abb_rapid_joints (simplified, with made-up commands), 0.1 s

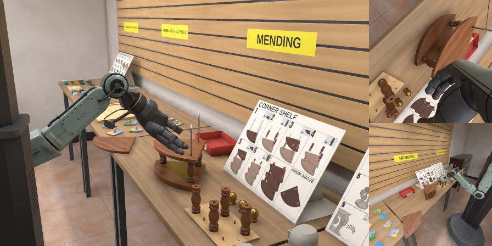R joints 73 -2 128 -9 -80 -91, 146 -492 201, -54 -71 -46, 81 -27 -52, 49, tips 20 22 148, 31 90 150, 8 90 150, -14 48 80. Torso joints 668. Base. Camera -853 -311 576, 94 -18 -29, -19 -98 0
MoveAbsJ [73.1,-1.9,128.0,-9.1,-80.0,-91.0], v10, fine, tool0;
g_MoveTo 49.4;
Set_thumb [19.7,21.7,148.3];
Set_index [30.8,90.3,149.5];
Set_middle [8.5,90.1,149.8];
Set_ring [-13.6,48.4,80.0];
Set_torso [667.9];
Set_base [0.0,0.0,0.0];

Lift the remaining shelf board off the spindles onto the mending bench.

MoveAbsJ [70.6,-3.6,128.6,-10.2,-78.2,-97.9], v100, fine, tool0;
Set_thumb [19.8,22.3,148.3];
Set_middle [8.0,89.6,149.4];
Set_ring [-13.6,48.4,80.1];
